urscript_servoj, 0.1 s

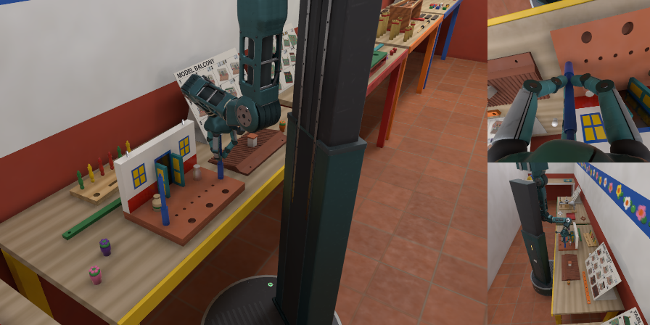R joints 70 -7 100 -37 -108 -72, 102 -236 121, 1 0 -100, 100 -7 1, 8, tips 0 -11 152, 11 6 151, -11 6 152. Torso joints 842. Base. Camera 424 821 774, -30 -79 -53, -94 35 0
servoj([1.2146, -0.1224, 1.7490, -0.6491, -1.8791, -1.2634])
rq_move(241)
set_thumb([0.000, -0.011, 0.152])
set_index([0.011, 0.006, 0.151])
set_middle([-0.011, 0.006, 0.152])
set_torso([0.842])
set_base([0.000, 0.000, 0.0000])

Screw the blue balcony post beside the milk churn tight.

servoj([1.2305, -0.1006, 1.7309, -0.6279, -1.9402, -1.1829])
rq_move(255)
set_thumb([0.000, -0.004, 0.148])
set_index([0.002, 0.001, 0.146])
set_middle([0.000, 0.000, 0.146])
set_base([0.000, 0.000, -0.0002])
